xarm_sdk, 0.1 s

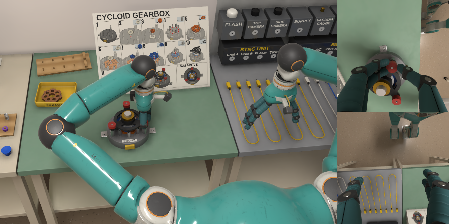R 346 -136 205, 0 0 -100, 0 100 0, 126, tips 0 -75 146, 12 74 147, -12 74 147. L 486 223 88, 4 -1 -100, -99 16 -4, 16, tips 0 17 145, 12 -15 146, -12 -16 146. Base. Camera -420 301 1081, 68 -12 -72, -13 -99 4
right.set_servo_cartesian([346.0, -135.9, 205.4, 180.0, 0.0, 180.0])
right.set_gripper_position(850)
right.move_thumb(0.0, -74.9, 145.6)
right.move_index(11.5, 73.6, 146.7)
right.move_middle(-11.5, 73.6, 146.7)
left.set_servo_cartesian([485.5, 222.9, 88.4, -177.8, -0.2, -99.2])
left.set_gripper_position(108)
left.move_thumb(0.0, 17.5, 144.8)
left.move_index(11.5, -15.3, 146.0)
left.move_middle(-11.5, -16.0, 146.2)
base.move(0.0, 0.0, 0.0)

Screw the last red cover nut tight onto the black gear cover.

right.set_servo_cartesian([346.1, -135.9, 205.4, 180.0, 0.0, 180.0])
left.set_servo_cartesian([486.2, 224.0, 88.9, -177.8, -0.2, -127.7])
left.set_gripper_position(8)
left.move_thumb(0.0, 2.9, 138.9)
left.move_index(11.5, -4.5, 142.0)
left.move_middle(-11.5, -5.4, 142.2)
base.move(-0.1, 0.0, 0.0)
